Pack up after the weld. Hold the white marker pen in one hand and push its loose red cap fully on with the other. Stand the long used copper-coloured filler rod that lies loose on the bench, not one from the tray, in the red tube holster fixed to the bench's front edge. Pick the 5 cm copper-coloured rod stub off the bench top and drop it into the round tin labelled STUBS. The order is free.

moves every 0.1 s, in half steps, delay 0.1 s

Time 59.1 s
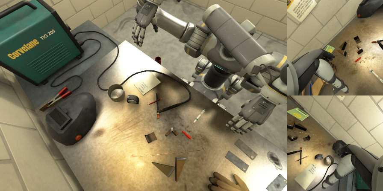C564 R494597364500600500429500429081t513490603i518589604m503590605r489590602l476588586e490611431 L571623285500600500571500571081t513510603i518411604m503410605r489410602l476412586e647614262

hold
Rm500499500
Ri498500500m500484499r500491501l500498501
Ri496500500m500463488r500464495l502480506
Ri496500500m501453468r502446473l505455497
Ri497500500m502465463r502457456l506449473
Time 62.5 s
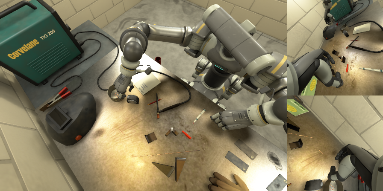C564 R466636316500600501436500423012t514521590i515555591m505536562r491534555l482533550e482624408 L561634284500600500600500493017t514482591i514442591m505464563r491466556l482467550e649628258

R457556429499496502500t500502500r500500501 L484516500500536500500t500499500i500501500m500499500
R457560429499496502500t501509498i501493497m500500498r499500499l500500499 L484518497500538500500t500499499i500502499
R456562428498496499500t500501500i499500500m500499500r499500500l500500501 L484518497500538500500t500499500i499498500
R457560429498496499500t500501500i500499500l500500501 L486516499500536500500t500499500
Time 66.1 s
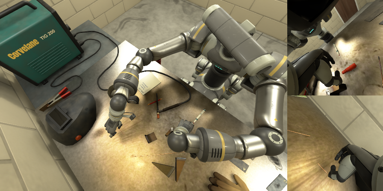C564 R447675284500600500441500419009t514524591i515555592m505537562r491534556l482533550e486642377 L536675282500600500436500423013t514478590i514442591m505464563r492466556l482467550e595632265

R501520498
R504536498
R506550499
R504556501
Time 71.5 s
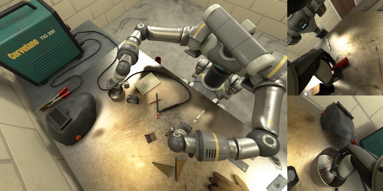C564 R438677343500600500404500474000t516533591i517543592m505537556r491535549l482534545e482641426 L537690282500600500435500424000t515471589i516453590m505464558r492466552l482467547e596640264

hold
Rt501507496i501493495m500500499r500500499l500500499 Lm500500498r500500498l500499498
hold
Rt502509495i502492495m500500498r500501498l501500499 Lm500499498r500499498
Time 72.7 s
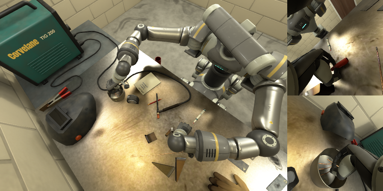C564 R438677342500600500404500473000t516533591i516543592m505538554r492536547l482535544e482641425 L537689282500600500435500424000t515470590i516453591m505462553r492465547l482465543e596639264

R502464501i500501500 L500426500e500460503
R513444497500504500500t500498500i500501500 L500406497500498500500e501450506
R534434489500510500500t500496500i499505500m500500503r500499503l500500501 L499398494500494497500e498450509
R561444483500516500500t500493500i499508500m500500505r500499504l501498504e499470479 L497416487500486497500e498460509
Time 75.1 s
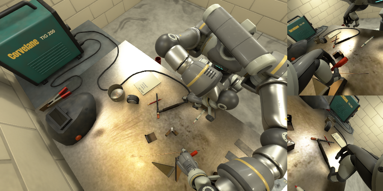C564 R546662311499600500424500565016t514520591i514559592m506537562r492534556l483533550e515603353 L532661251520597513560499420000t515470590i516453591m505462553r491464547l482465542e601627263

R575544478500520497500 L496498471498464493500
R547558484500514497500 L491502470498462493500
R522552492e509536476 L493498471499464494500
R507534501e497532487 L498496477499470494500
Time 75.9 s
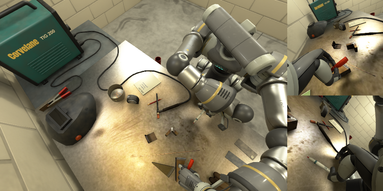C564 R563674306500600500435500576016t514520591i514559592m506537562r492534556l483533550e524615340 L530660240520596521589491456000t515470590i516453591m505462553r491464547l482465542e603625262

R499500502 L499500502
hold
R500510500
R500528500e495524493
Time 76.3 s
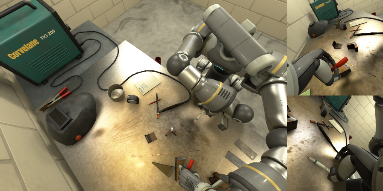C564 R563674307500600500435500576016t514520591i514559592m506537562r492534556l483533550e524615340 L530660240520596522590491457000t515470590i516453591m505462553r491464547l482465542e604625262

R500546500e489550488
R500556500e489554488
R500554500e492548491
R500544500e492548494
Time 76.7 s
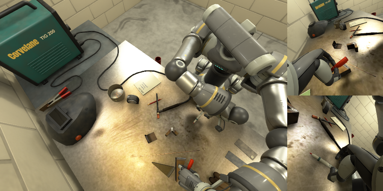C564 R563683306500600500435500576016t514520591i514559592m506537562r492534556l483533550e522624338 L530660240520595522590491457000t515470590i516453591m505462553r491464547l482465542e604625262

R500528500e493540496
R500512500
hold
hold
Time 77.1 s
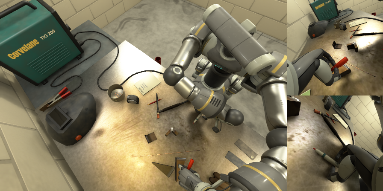C564 R563689307500600500435500576016t514520591i514559591m506537562r492534556l483533550e521631336 L530660241520596522590491457000t515470590i516453591m505462553r491464547l482465542e604625262

Rt500504500i500497501
Rt500505500i500496501
Ri500496501 Lt501493497
Ri500496501
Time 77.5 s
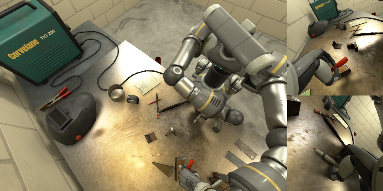C564 R563689307500600500435500576011t514523590i515556591m506537562r492534556l483533550e521631336 L530660241520596522590491457000t515470590i516453591m505462553r491464547l482465542e604625262

R500504500i500496501
Rt500502500i500496501
Ri500496501
Rt500503500i500496501
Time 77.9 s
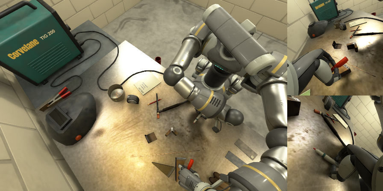C564 R563690307500600500435500576007t514525590i515552591m506537562r492534556l483533550e521631336 L530660241520596522590491457000t515471590i516453591m505462553r491464547l482465542e604625262

Ri500496501
Rt500503500i500496501
Rt501501499i501498499
Rt502508495i502492495m500500498r500500498l500500499
Rt502515491i503487491m500500497l500500498
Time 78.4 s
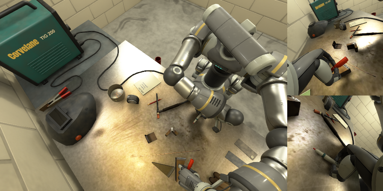C564 R563689307500600500435500576003t514527590i515548591m506537562r492534556l483533550e521631337 L530660241520596522590491457000t515471590i516453591m505462553r491464547l482465542e604625262

Rt502516491i502486491r500500497
Rt502516492i502485492m500500497l500500498
Rr500500498l500500498
Rm500500497r500500498
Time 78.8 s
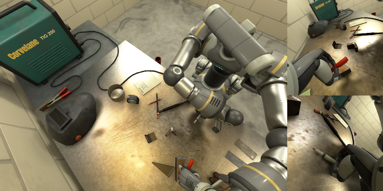C564 R563690307500600500435500576000t514529589i516547590m506537559r492534553l482533548e521631336 L530660240520596522590491457000t515471590i516453591m505462553r491464547l482465542e604625262

Rr500500498l500500498
hold
R500496500m500500498r500500498l500501498
R500482500
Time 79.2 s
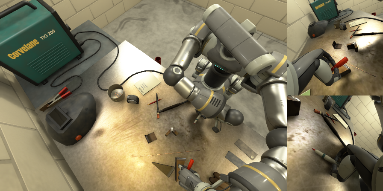C564 R563690307500600500435500576000t514529589i516546590m506537556r492534551l482533545e521631336 L530660240520596522590491457000t515471590i516453591m505462553r491464547l482465542e604625262

R500460500i503485490m500500498r500500498l500501498
R500436500e505450509
R500418500m500501498r500501499l500501499e510424516
R500406497500500497500e516410521
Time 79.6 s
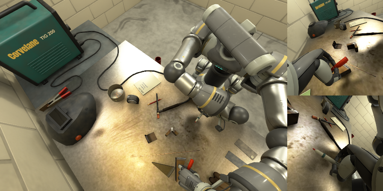C564 R563681307500600500435500576000t514529589i516546591m506537554r492534548l482534543e521625338 L530660240520596522590491457000t515471590i516453591m505462553r491464547l482465542e604625262

R495410488498500490500e507426526
R486426476494498479500r499501499e491460524
R481448466490496471500
R480470461490496468500e473502517
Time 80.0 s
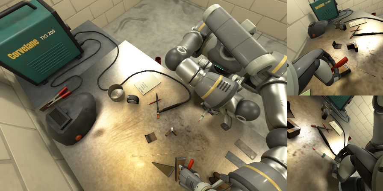C564 R562661303511599497435510575001t514529589i516546591m506538553r492535548l482535543e522610343 L530660241520596522590491457000t515471590i516453591m505462553r491464547l482465542e604625262

R480482458490498468500e479498516
R480482458487498469500e480500515
R480482461487496469500e480504515
R480484461488496467500e483506512
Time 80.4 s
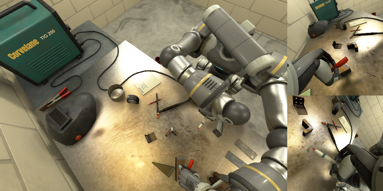C564 R558656293535593489439532572001t514529589i516546591m506538553r491535547l482535543e517610346 L530660240520596522590491457000t515471590i516453591m505462553r491464547l482465542e604625262

R480486458488496467500e485506509
R479486459488498467500
R479484459488498467500 L503498505
R482482459488496467500 L512492520
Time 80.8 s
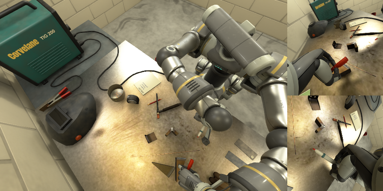C564 R554652284558580483448553567001t514529589i516546591m506538553r491535547l482535543e513613348 L530660240520595522590491457000t515471590i516453591m505462553r491464547l482465542e604625262

R482484459487496469500 L517488527t500493497
R482488462489498470500 L515488525
R483490468490498474500 L510494519e523488498
R489492475492498481500 L505498509
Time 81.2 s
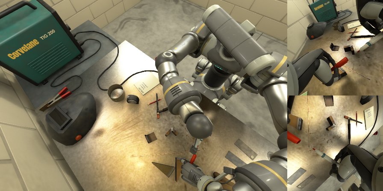C564 R551648275575562478461569561001t514529589i516546591m506538553r491535547l482535543e512619346 L533658246520596521590491457001t515471590i516453591m505462553r491464547l482465542e611623260

R497494485495498488500
hold
R497502497
hold
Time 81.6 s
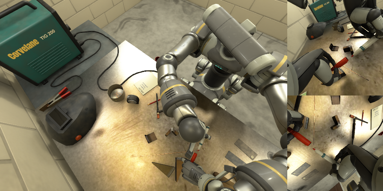C564 R550647272580555477466574558001t514529589i516546591m506538553r491535547l482535543e513621345 L533658247520595522590491457001t515471590i516453591m505462553r491464547l482465542e613622260

hold
hold
L503500500501498498500
L509498502503496497500
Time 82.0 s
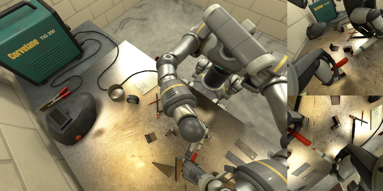C564 R550647272580555477466574558001t514529589i516546591m506538553r491535547l482535543e513621345 L533658247520595522590491457001t515471590i516453591m505462553r491464547l482465542e612622260

L512494505501496498500
L511496506
L506498505500498500500
hold
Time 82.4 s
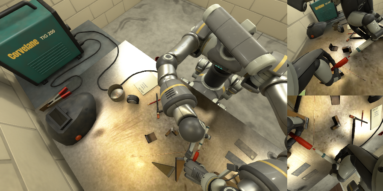C564 R550647272580555477466574558001t514529589i516546591m506538553r491535547l482535543e513621345 L536657248521595523591490459001t515471590i516453591m505462553r491464547l482465542e615622260

R500500500
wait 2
L501498506
L502496510498500499500
L507494514
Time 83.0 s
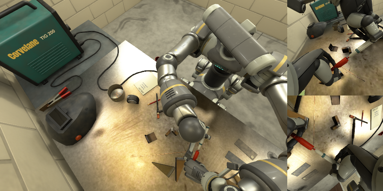C564 R550647272580555477466574558001t514529589i516546591m506538553r491535547l482535543e513621345 L536657249521595523591490459001t515471590i516453591m505462553r491464547l482465542e616621260

L509494515
L509494518
L509494520
Rt504516493i504485489r500501500
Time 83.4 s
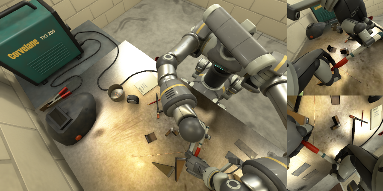C564 R550647272580555477466574558001t514529589i516546591m506538553r491535547l482535543e513621345 L537655252521595522591489459001t515471590i516453591m505462553r491464547l482465542e619620260

L502498504
hold
hold
hold
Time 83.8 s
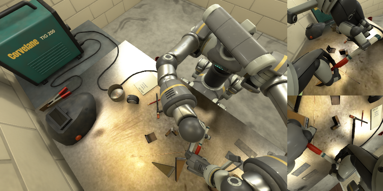C564 R550647272580555477466574558001t515529590i516546591m506538553r491536547l482535543e513621345 L538655253521595522591489460001t515471590i516453591m505462553r491464547l482465542e621620259

Rt503516491 L502500501504500498500t500491496i502511493
L502500504508500496500t502485492i504515488r500500501
L502502504508502496500t502484492i504516488
L502502504508502496500t502483491i503517488
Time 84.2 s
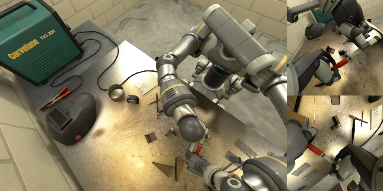C564 R550647272580555477466574558001t515529590i516546591m506538553r491536547l482535543e513621345 L538655254522594525591489459000t514470590i516454590m505462553r491464547l482465542e620620259

R500500497 L503500505
R498502496 L503500505r500500499e505508497
R495504493 L505496507
R492504491e508494496 L504496511
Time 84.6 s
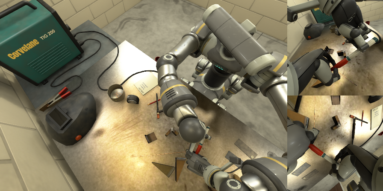C564 R550647272580555477465574558001t514529590i516546591m506538553r491536547l482535543e513621345 L539655255524593529590489458000t513470589i516454590m505462553r491464547l482465543e620622259

R493504489e511488496 L504494514
R495504491e509492495 L505494512
Re505498497
hold
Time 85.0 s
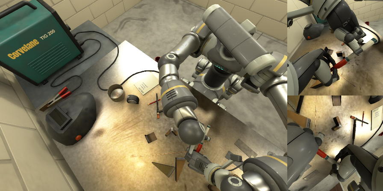C564 R549647271580555477465574558000t513529590i516546591m506538553r491536547l482535543e515620344 L540655256524593529590489458000t511470589i516454590m505462553r491464547l482465542e621622259

Lt507483491
hold
L502498504
R495504493 L502498507
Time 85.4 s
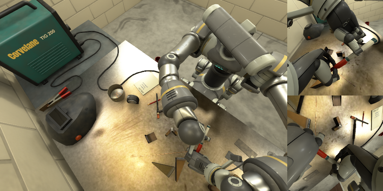C564 R549647271580555477465574558000t513529590i516546591m506538553r491536547l482535543e515619344 L540654256524593529590489458000t512470590i516454590m505462553r491464547l482465542e621622259

R494504492 L505494509
R495504491 L505494509
R495504491 L505496509
hold
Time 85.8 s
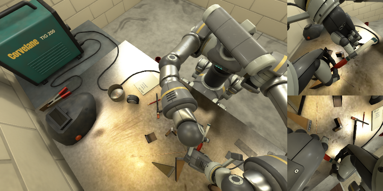C564 R548648269580555477465574558001t514529590i516546591m506538553r491536547l482535543e516620343 L540654258524593529590489458000t512470590i516454590m505462553r491464547l482465542e622622259

hold
hold
R498500499 L500498503
R500500500t504513494i503488492 L499500502
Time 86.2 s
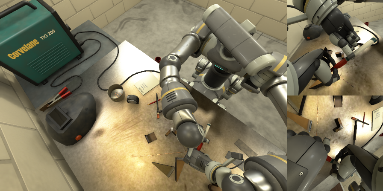C564 R548648269580555477465574558000t514529590i516546591m506538553r491536547l482535543e516620343 L540654258524593529590489458000t512470590i516454590m505462553r491464547l482465542e623621259

Rt501505498i501495497
Rt499500500i500500501
Rt500499500i500501500
hold
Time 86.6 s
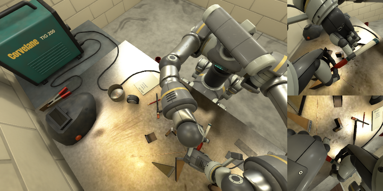C564 R548648269580555477466574558003t513528591i515548592m506538553r491536547l482535543e516620343 L540654258524593529590489458000t513470590i516454590m505462553r491464547l482465542e622622259

Rt501499500i500500499 Lt506482490i503516488
Rt500497499i500502499
Rt500494499i499507499m500499503r500500501l500499502
Ri499508500m500500505r500497503
